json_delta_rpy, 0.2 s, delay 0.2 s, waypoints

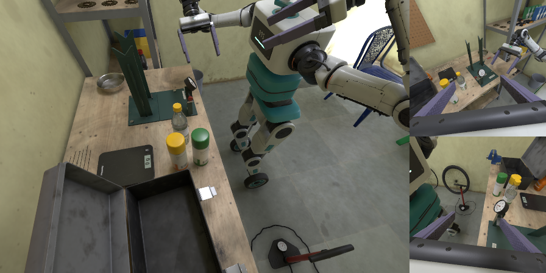R 384 -45 238, -12 74 -67, 99 9 -7, 128. L 247 216 440, 71 -42 -57, -48 -88 5, 128. Camera 554 710 673, -14 -58 -80, -97 22 1

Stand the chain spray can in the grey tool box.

{"right": {"position": {"x": 0.3, "y": 0.4, "z": 0.0}}, "left": {"position": {"x": 54.6, "y": 49.9, "z": -47.4}, "rotation": {"roll": -0.2, "pitch": -0.2, "yaw": 0.0}, "grip": 0.83}}
